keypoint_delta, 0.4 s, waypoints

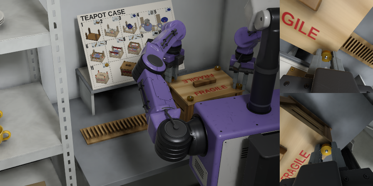R 405 962 1553, -1 100 0, 96 0 -29, 25. L 135 960 1607, 0 100 0, -71 0 -71, 24. Base. Camera 1133, 0 54 84, 100 -1 0

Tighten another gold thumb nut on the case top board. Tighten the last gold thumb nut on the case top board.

R500500498539501508462500496 L499500500511500535489500463 B500500500
